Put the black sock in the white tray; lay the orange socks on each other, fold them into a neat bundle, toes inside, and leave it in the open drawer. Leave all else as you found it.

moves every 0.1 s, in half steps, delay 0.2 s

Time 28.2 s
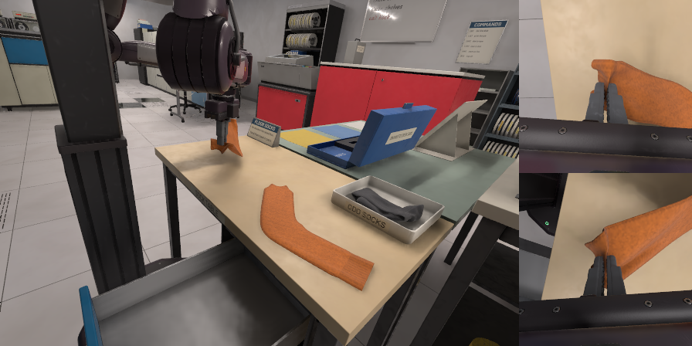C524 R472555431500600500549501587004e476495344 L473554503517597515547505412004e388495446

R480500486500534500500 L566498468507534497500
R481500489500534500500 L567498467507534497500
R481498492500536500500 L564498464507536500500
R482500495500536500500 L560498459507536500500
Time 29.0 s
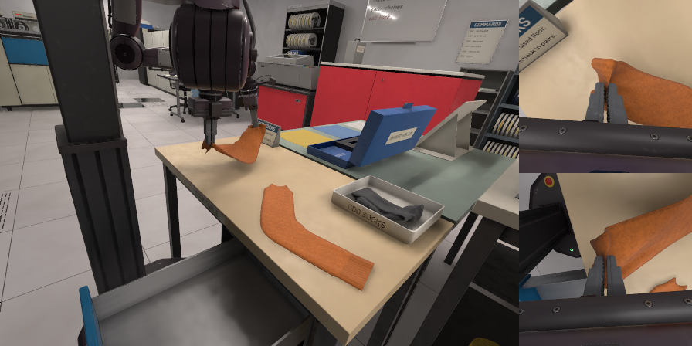C524 R464554428500600499588501548004e482494341 L502554488526596513495515401004e400498461

R483500503500536500500 L547498443504536501500
R483500503500536500500 L544500440504536501500
R482500505501536498500 L539500437504534501500
R483500507501534498500 L534500434504534501500
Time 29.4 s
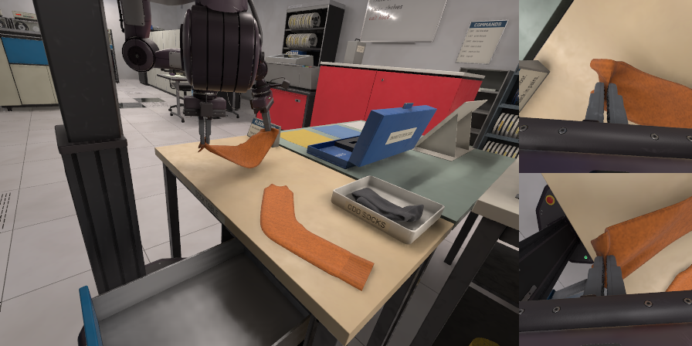C524 R460555428499600499597501523004e484494342 L513554475528595510469519407004e409498465

R485502507502534501500 L531500431506536502500
R484502509502536501500 L526502431506536502500
R484502509500534500500 L524502431504532501500
R490502508500528500500 L517500444503526500500
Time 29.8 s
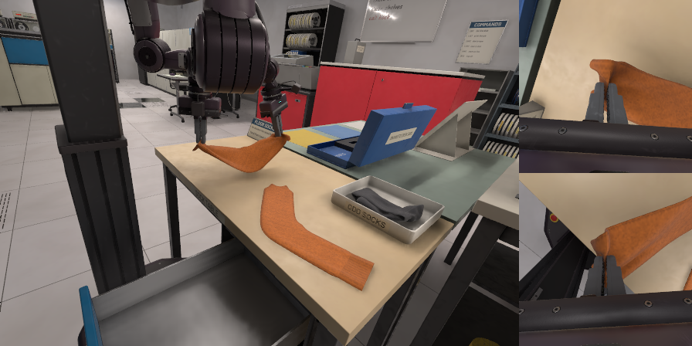C524 R457555430500600500600501496004e486495345 L521554461529596507445522420004e417498466

R492500504500520500500 L512500462503520500500
R496500502500510500500 L506500477
R497500500 L500498493500504500500
hold
